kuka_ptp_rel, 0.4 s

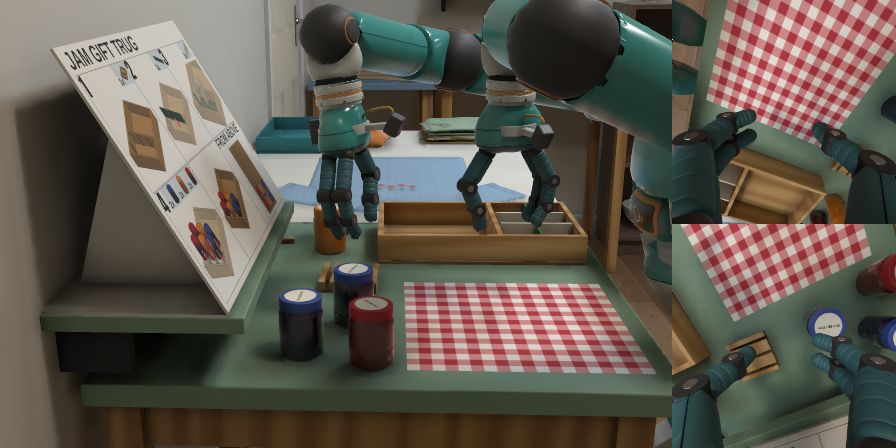R joints 133 23 -71 53 104 -102 -5, 548 84 118, -15 5 -99, 38 93 -1, 58, tips 0 -38 145, 12 37 146, -12 37 146. L joints 141 63 -79 128 -63 85 117, 357 73 120, -2 -2 -100, 93 37 -2, 58, tips 0 38 145, 12 -36 147, -12 -37 147. Torso joints 304. Base. Camera 508 1115 427, 6 -95 -29, -100 -6 -1

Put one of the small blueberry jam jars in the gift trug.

R: PTP_REL {A1 4.37, A2 -18.23, A3 0.07, A4 -31.33, A5 -1.84, A6 -1.70, A7 -12.64}
R: GRIP(58.2)
L: PTP_REL {A1 0.81, A2 12.00, A3 -1.46, A4 2.76, A5 1.09, A6 2.18, A7 15.33}
L: GRIP(57.8)
